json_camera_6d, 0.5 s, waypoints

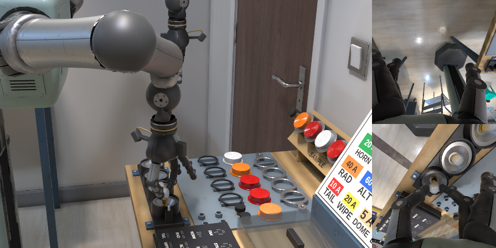R -50 153 1175, 0 93 37, 55 -31 78, 17, tips 0 -17 145, 23 91 138, 0 17 147, -23 91 138. L -30 -171 1658, -1 93 37, 11 37 -92, 126, tips 0 76 145, 23 -100 131, 0 -74 147, -23 -100 131. Base. Camera 646, 1 -93 -37
{"right": {"position": [-0.050, 0.153, 1.175], "rotation": [-0.837, -0.205, 0.507, 0.547, -0.306, 0.779], "gripper": 0.017, "thumb": [0.000, -0.017, 0.145], "index": [0.023, 0.091, 0.138], "middle": [0.000, 0.017, 0.147], "ring": [-0.023, 0.091, 0.138]}, "left": {"position": [-0.030, -0.171, 1.658], "rotation": [0.994, -0.031, 0.101, 0.106, 0.367, -0.924], "gripper": 0.126, "thumb": [0.000, 0.076, 0.145], "index": [0.023, -0.100, 0.131], "middle": [0.000, -0.074, 0.147], "ring": [-0.023, -0.100, 0.131]}, "base": [0.000, 0.000, 0.000]}

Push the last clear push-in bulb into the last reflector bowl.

{"right": {"position": [-0.050, 0.160, 1.178], "rotation": [-0.838, -0.206, 0.506, 0.546, -0.307, 0.779], "gripper": 0.002, "thumb": [0.000, -0.014, 0.144], "index": [0.023, 0.091, 0.138], "middle": [0.000, 0.012, 0.144], "ring": [-0.023, 0.091, 0.139]}, "left": {"position": [-0.030, -0.171, 1.658], "rotation": [0.994, -0.031, 0.101, 0.106, 0.366, -0.925], "gripper": 0.126, "thumb": [0.000, 0.076, 0.145], "index": [0.023, -0.103, 0.128], "middle": [0.000, -0.074, 0.147], "ring": [-0.023, -0.103, 0.128]}, "base": [0.000, 0.000, 0.000]}
